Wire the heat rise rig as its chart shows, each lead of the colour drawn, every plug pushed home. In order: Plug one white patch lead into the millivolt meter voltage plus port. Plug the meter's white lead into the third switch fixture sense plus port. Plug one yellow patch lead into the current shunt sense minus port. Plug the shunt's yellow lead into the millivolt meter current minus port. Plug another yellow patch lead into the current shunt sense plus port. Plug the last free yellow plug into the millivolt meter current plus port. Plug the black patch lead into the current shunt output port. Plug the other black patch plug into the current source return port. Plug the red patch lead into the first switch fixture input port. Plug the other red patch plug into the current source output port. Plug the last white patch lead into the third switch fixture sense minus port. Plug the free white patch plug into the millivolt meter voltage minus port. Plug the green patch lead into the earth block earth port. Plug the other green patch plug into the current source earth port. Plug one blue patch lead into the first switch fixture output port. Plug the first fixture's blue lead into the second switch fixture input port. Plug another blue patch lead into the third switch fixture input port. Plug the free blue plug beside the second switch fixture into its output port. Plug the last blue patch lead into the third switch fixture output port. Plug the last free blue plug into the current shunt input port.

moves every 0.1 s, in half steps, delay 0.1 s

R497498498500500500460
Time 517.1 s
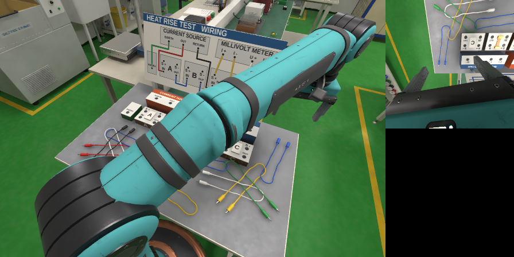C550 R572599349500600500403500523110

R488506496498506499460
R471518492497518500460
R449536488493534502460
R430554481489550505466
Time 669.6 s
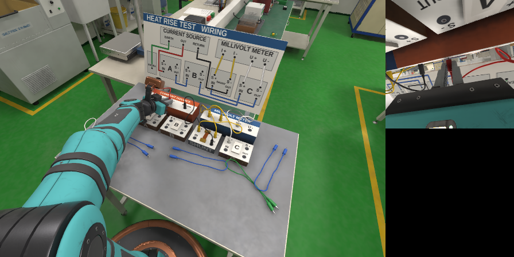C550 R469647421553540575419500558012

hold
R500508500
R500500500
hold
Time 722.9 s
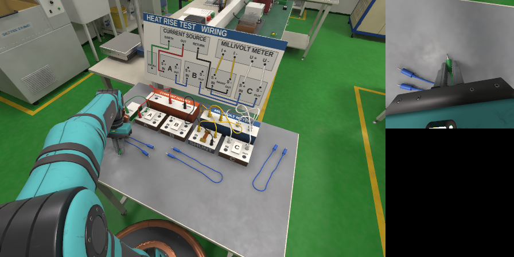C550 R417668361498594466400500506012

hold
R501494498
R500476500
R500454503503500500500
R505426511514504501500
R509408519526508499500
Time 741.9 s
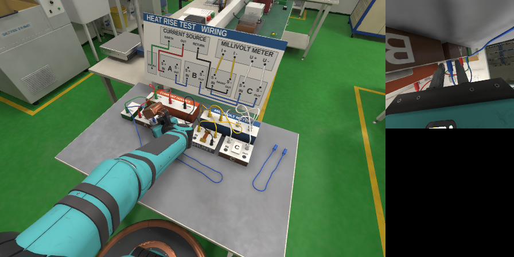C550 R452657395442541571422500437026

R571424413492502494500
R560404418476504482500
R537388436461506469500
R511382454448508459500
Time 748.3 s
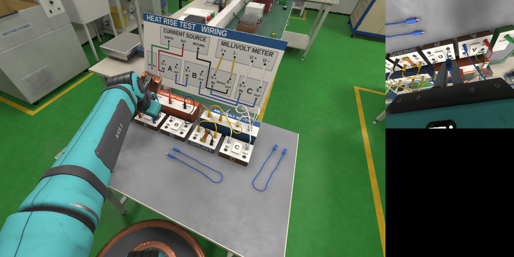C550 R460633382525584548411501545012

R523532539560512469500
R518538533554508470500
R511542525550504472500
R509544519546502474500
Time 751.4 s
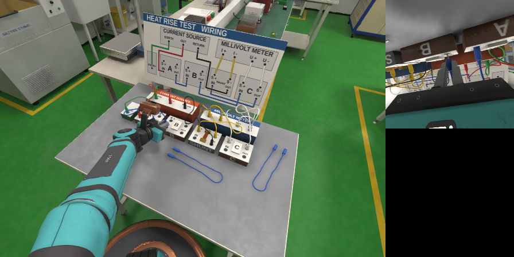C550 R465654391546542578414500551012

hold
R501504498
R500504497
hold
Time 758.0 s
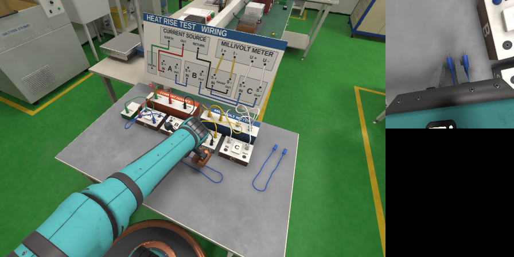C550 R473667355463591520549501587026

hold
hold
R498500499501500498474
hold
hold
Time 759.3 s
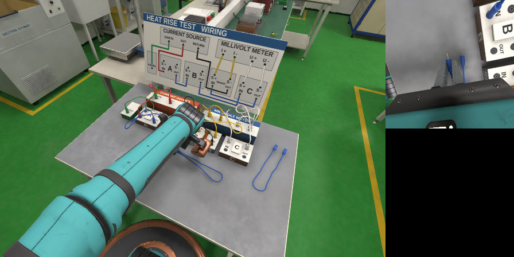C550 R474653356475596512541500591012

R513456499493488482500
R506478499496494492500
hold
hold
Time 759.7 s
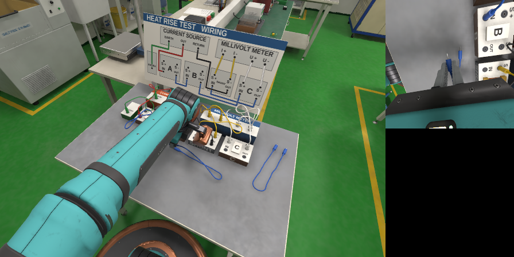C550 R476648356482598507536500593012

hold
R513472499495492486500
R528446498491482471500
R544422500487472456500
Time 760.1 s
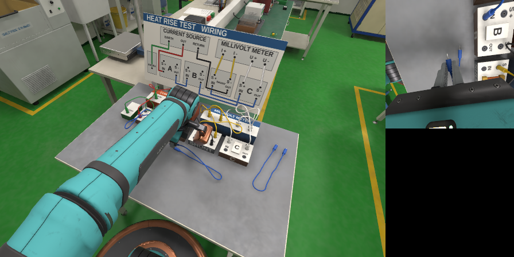C550 R478644356487599504533500595012

R557416500487468446500
R569418501488466442500
R578424502489464440500
R585434503493464438500
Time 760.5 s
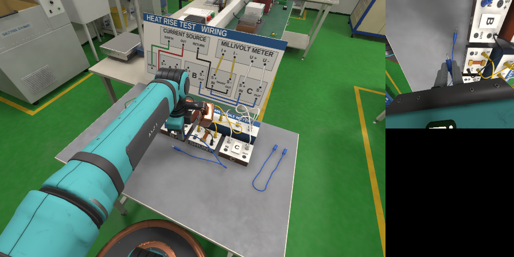C550 R488632356517599498514500599012

R592444503496464438500
R596460504499464437500
R599476503502464437500
R604498504506464438500
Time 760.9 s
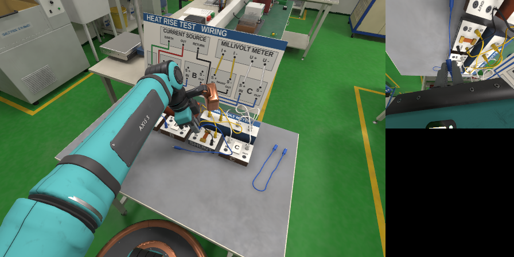C550 R503625357549587503494500600012

R606518503510464438500
R605542502513464438500
R598560502515464439500
R579580503516466445500
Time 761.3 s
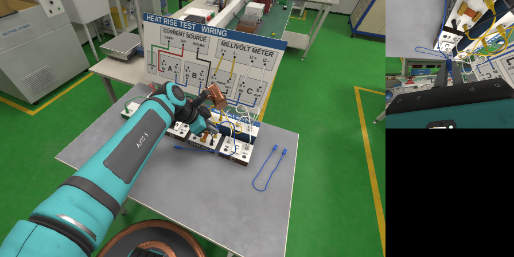C550 R520629358573565519475500597012

R562592503517466450500
R542596503514474463500
R525592503509482477500
R512574501505490489500
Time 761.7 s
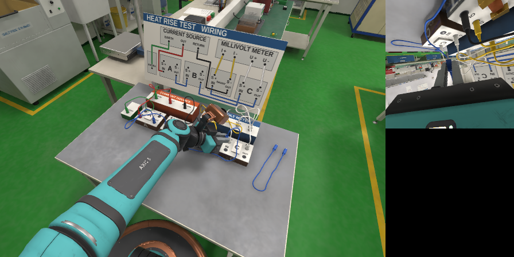C550 R529644358582545535461500592012

R506552499
R502530497
hold
hold
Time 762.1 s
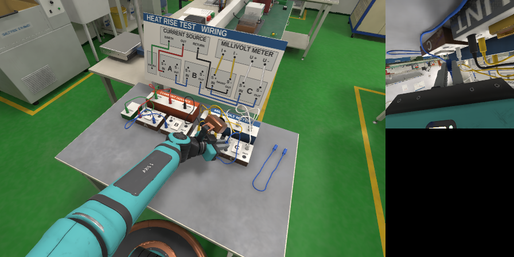C550 R530651359582543537459500591012

hold
hold
R504506501
R509514501
R509518501
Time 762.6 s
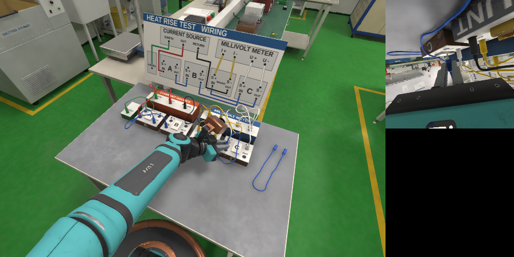C550 R530652359582543537459500591012

R504516501
R500512500
R498510499
R500508500
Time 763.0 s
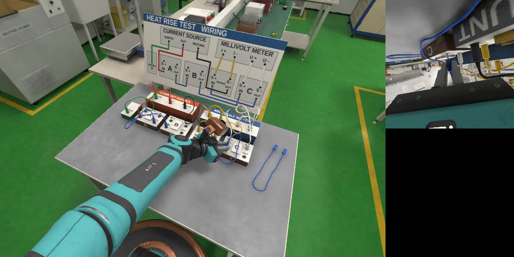C550 R531654359582543537459500591012

R500508500
R501508498
hold
R500504497
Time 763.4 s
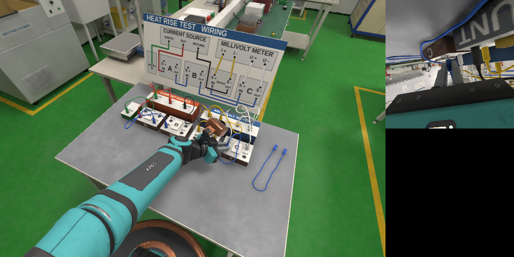C550 R531655359582543537459500591012

R500504497
hold
hold
hold
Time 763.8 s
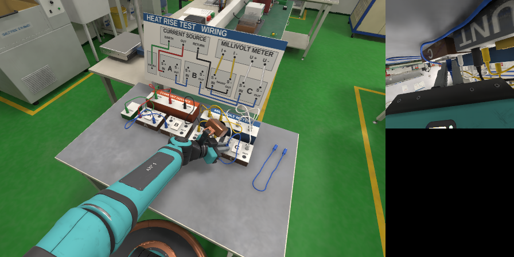C550 R531656359582543537459500591012

R500508497
R501516498
R501522498
R500524497
R501520498
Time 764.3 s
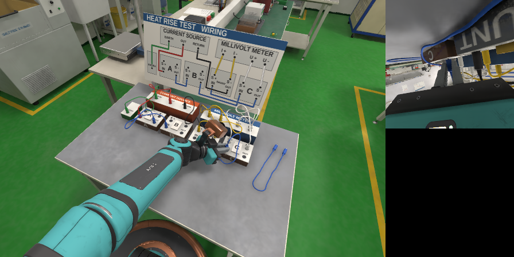C550 R531657359583542537459500591012

R501516498
R501508498
R500502497
hold
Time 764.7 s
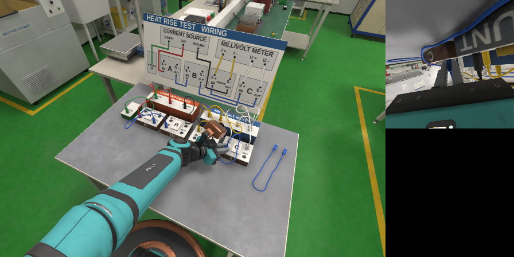C550 R531657359583541537459500591012

R500500497
hold
hold
hold
R500500497499500502515
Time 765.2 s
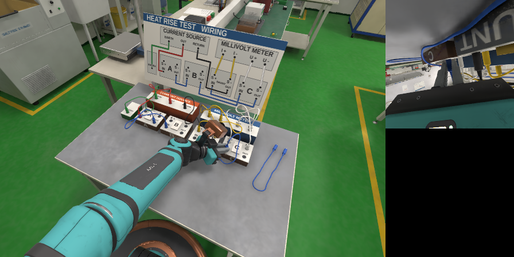C550 R531657359583542537459500591012

R500500497499500502514
hold
hold
R488490493
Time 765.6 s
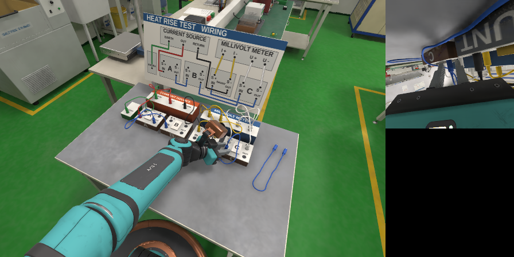C550 R531658359582543537459500591026

R467478484
R435456470
R404434455
R393410449498490506500
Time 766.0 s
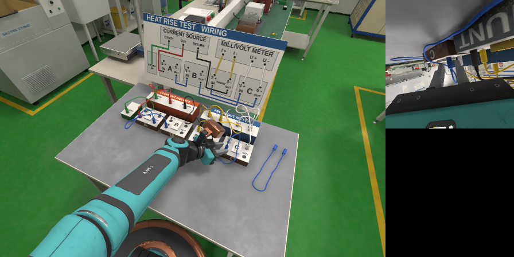C550 R525654356582543537459500591026

R405386450495478514500
R422376461491464519500
R433380476489452519500
R434394489488444516500
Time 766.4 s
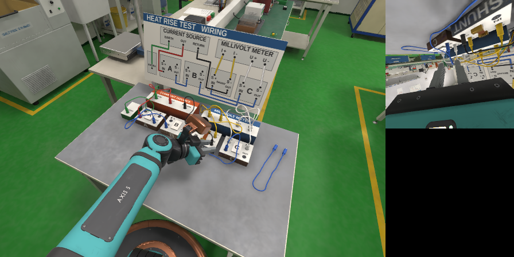C550 R510637349575550545448500586026

R434416499491440513500
R434434506493440510500
R438454514492440507500
R441470519494440505500
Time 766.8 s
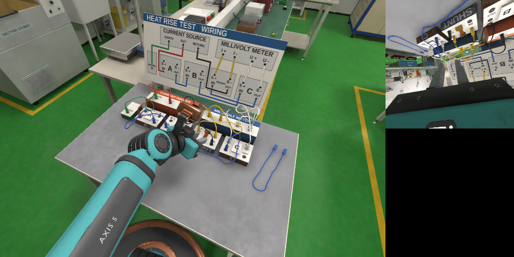C550 R500624349553558562424500565026

R443486523494440505500
R448500527495440504500
R454510529495442504500
R460518528496442502500
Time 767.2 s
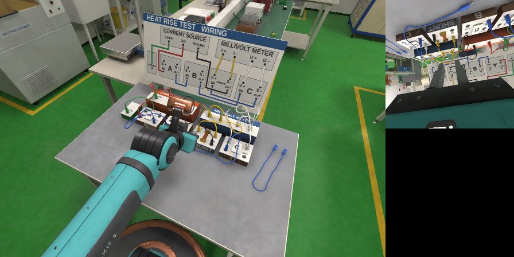C550 R492622352533561572409501541026

R464526528496438502500
R467532528496434502500
R470538528496430502500
R473540527496426502500
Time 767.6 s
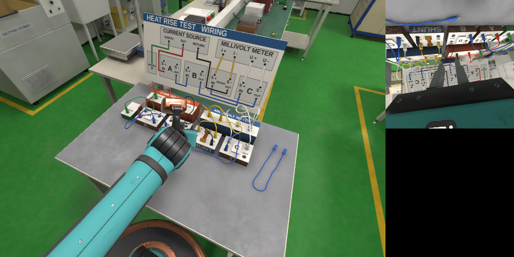C550 R485626356503564577400501504026

R476544527497424500500
R480548527497422500500
R484552525497422500500
R490556525496422502500
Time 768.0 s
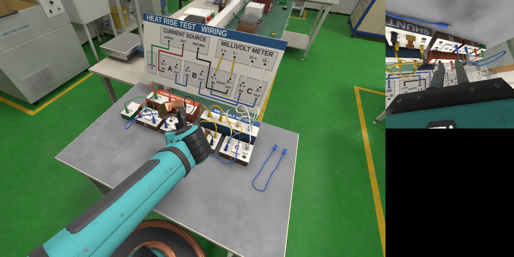C550 R481633361473566570407501463026

R491558523496422502500
R493558520497422500500
R494560518497420500500
R495564516497422500500
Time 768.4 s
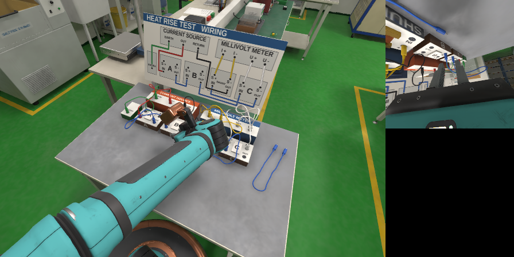C550 R479642365447567552431501428026

R498566516497434500500
R499566514497448500500
R500558510497468500500
R501548506
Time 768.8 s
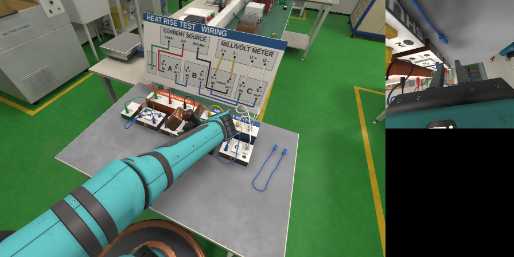C550 R479653368432567530460501408026

R500534503
R501520498500498500500
R501510498
hold
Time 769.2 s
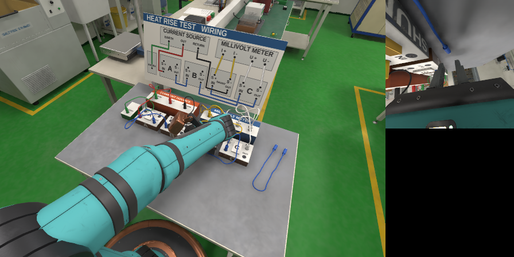C550 R479658368431567526465500406026

hold
hold
R500518497496502492500
R500536497493504485500
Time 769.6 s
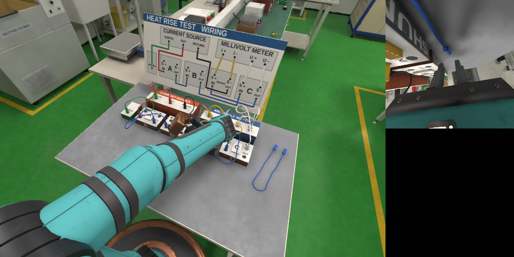C550 R479659368431568526465500406026

R498548496495504486500
R497544498497504490500
R498532499
R498518499
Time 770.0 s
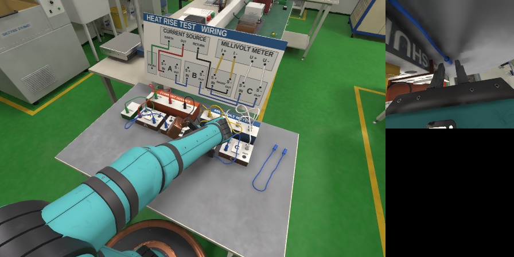C550 R479667368436573525463500407026

hold
R498502499
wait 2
R498500499500500500474
hold
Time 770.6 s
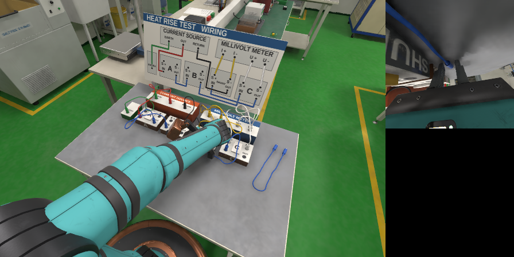C550 R479668368436573526462500407026

hold
hold
R498486496500498497500
R497460498499496494500
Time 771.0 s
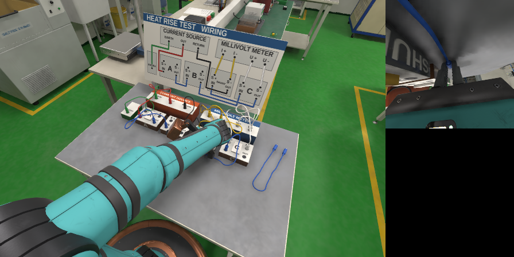C550 R479668368436573526462500407012

R497430498495490484500
R498406499489480465500
R501400498484474451500
R502406501485472447500
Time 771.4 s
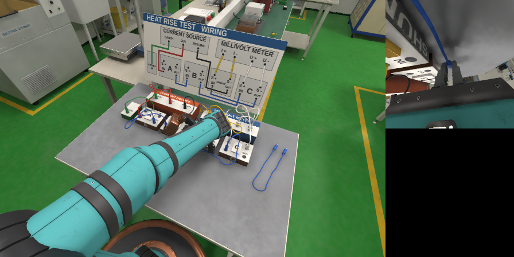C550 R479657368444580519469500405012

R500428503489478457500
R500458503494486474500
hold
hold
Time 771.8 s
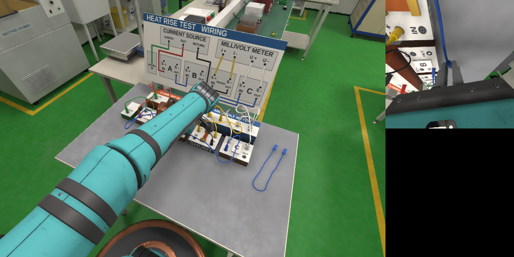C550 R479647369462592508480500402012

hold
hold
R500478500497492483500
R499458504495484469500
R499438509495476452500
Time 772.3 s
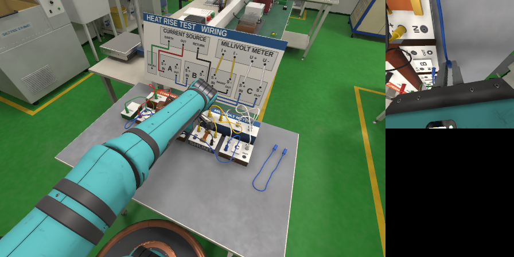C550 R479645369465594506482500402012

R499430512496472445500
R501426516498470439500
R501426518499468437500
R504428525502468437500
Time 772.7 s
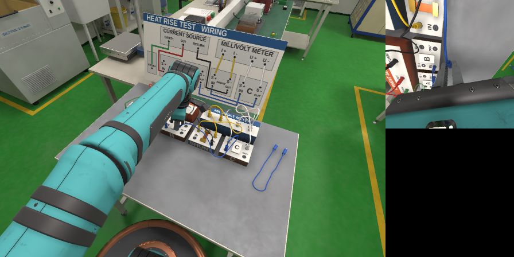C550 R479635371495600500498500400012

R505438531506468438500
R507472538508468439500
R509510539510468438500
R508548533513468438500
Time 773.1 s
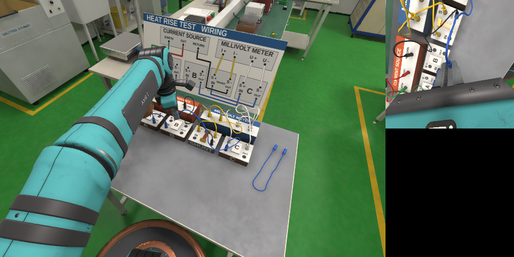C550 R480627376529596505516500401012

R507568525516468440500
R507584515520468443500
R506594509520470445500
R504592505517476460500
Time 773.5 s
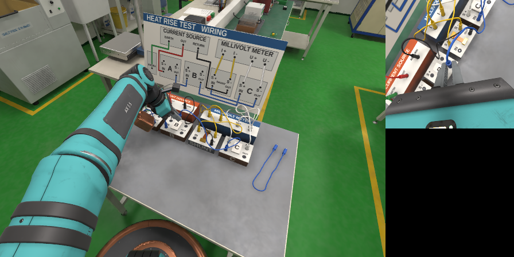C550 R482638380557580519533500405012

R502584504510484475500
R503560500
R503540500
hold
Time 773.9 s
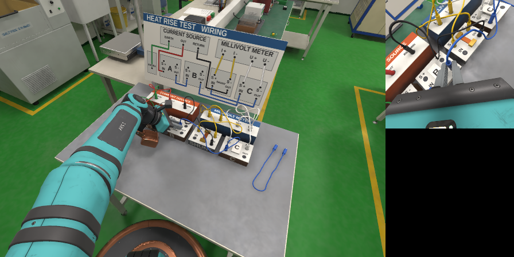C550 R482650381566569529541500409012

R501508498
hold
hold
hold
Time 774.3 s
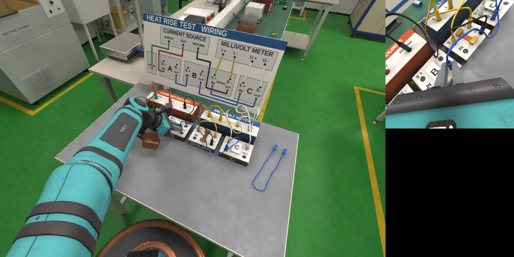C550 R483652381566569529541500409012

R501506498
R501512498
R502516497
R502514497
R501508498
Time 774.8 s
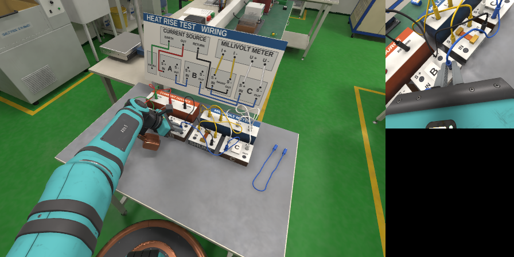C550 R483654381566569529541500409012

R501506498
hold
R501504496
hold
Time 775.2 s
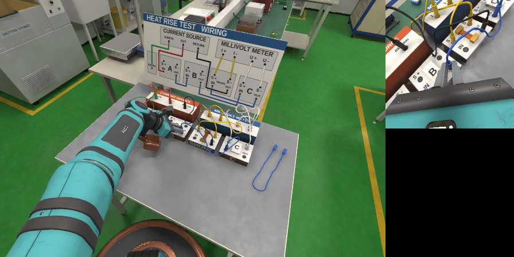C550 R483655382566569529541500409012

R500504497
hold
hold
hold
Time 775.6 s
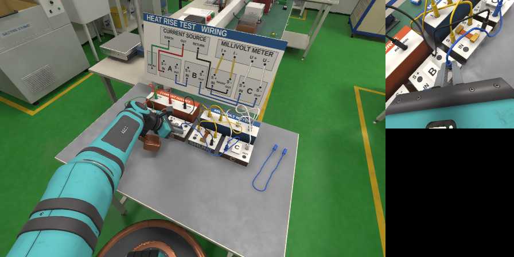C550 R483656382566569530541500409012

hold
R500508497
R501514496
R500520497
R501522498
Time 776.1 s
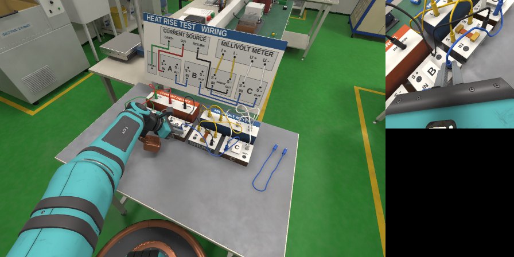C550 R483657381566569530541500409012

R501522498
R501514498
R500506497
R501500496
R501498496
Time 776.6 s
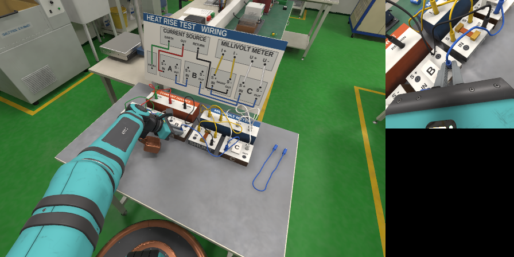C550 R483658382567568530541500409012

hold
hold
hold
R500498497499500502515
